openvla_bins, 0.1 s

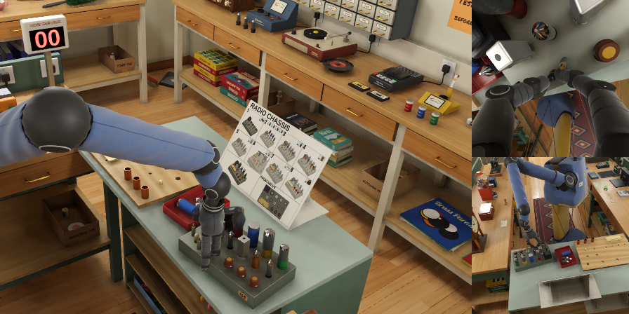R -86 254 1553, -13 69 71, 16 72 -68, 34, tips 0 -12 174, 15 16 177, -15 72 178. Base. Camera 1127, 6 -84 -53

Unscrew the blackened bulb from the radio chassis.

128 128 128 128 128 128 56 128 115 131 128 139 130 128 128 128 128 128 128
